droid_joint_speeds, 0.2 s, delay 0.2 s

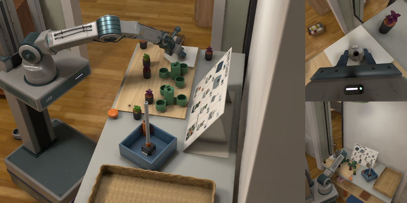R joints -25 66 44 84 -65 11 14, 444 609 40, 8 66 -75, 99 -13 0, 47. Torso joints 506. Camera 1448 -886 1399, -45 56 -69, 80 60 -3

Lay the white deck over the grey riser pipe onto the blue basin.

[0.07, -0.09, 0.12, 0.05, 0.08, 0.11, -0.06, 0.66, 0.000]
